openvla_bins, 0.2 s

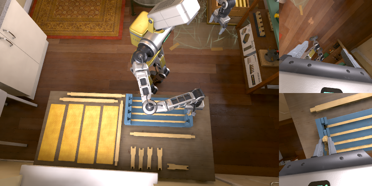R 345 129 1154, 3 56 83, -100 -3 6, 16. L 557 -483 1245, 4 33 94, 45 84 -31, 110. Base. Camera 1293, -5 -33 -94

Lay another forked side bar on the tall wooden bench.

128 128 128 128 128 128 1 128 128 128 128 128 128 255 128 128 128
